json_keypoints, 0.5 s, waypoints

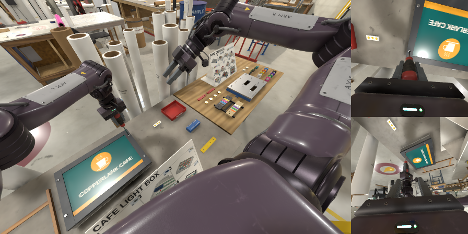R 511 -249 1310, 16 69 -71, -97 23 0, 47. L 602 6 1086, 0 -1 -100, -28 96 -1, 29. Base. Head -32 50. Camera 122 -44 1585, 54 -34 -77, -53 -85 0
{"right": {"points": [491.4, -331.3, 1394.2, 543.4, -256.2, 1309.5, 478.6, -240.8, 1309.6]}, "left": {"points": [602.8, 7.2, 1205.9, 595.5, 30.0, 1085.8, 609.3, -17.0, 1086.0]}, "base": [0.0, 0.0, 0.000], "head": [-0.557, 0.879]}

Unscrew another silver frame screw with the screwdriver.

{"right": {"points": [491.4, -331.0, 1394.3, 543.3, -255.9, 1309.6, 478.6, -240.5, 1309.7]}, "left": {"points": [603.5, 6.5, 1215.6, 602.0, 16.4, 1095.5, 605.9, -3.6, 1095.6]}, "base": [-0.2, 0.0, 0.000]}
